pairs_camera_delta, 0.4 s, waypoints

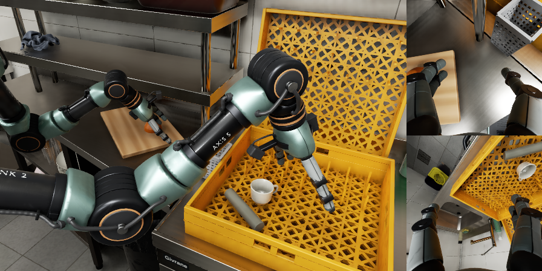R 195 81 618, 36 73 58, -30 -50 81, 126, tips 0 -75 146, 12 74 147, -12 74 147. L -135 -22 1110, 53 55 64, 28 60 -75, 101, tips 0 60 146, 12 -59 147, -12 -59 147. Camera 1584, 0 -85 -53

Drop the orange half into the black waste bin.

R: position x=+0 y=+0 z=+0 rotation rx=-0.1 ry=+0.0 rz=+0.0 | L: position x=-95 y=-17 z=+122 rotation rx=+8.5 ry=-8.0 rz=-17.5 grip=+1 thumb thumb_x=+0 thumb_y=+0 thumb_z=+0 index index_x=+0 index_y=+0 index_z=+0 middle middle_x=+0 middle_y=+0 middle_z=+0
